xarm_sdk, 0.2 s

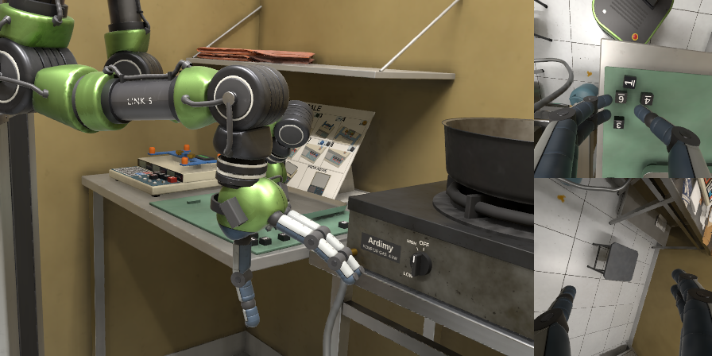R 334 -397 150, 48 -34 -81, 66 -47 59, 126, tips 0 -75 146, 12 74 147, -12 74 147. L 395 185 62, 0 2 -100, -50 86 2, 30, tips 0 24 145, 12 -23 147, -12 -23 147. Base. Camera 185 -1006 423, 17 96 -21, 99 -16 5
right.set_servo_cartesian([333.7, -397.1, 149.7, 144.1, -0.1, 54.8])
right.set_gripper_position(850)
right.move_thumb(0.0, -74.9, 145.6)
right.move_index(11.5, 73.7, 146.7)
right.move_middle(-11.5, 73.7, 146.7)
left.set_servo_cartesian([395.2, 185.3, 61.7, 178.9, 0.4, -149.9])
left.set_gripper_position(201)
left.move_thumb(0.0, 23.8, 145.5)
left.move_index(11.5, -22.9, 146.9)
left.move_middle(-11.5, -23.1, 147.0)
base.move(0.0, 0.0, 0.0)

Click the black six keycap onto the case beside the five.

right.set_servo_cartesian([333.9, -397.1, 149.7, 144.0, -0.1, 54.8])
right.move_thumb(0.0, -74.8, 145.6)
right.move_index(11.5, 73.6, 146.8)
right.move_middle(-11.5, 73.6, 146.8)
left.set_servo_cartesian([396.5, 184.1, 56.4, 178.2, 0.6, -150.1])
left.move_thumb(0.0, 24.3, 145.6)
left.move_index(11.5, -23.5, 147.0)
left.move_middle(-11.5, -23.6, 146.9)
base.move(0.0, -0.2, 0.0)
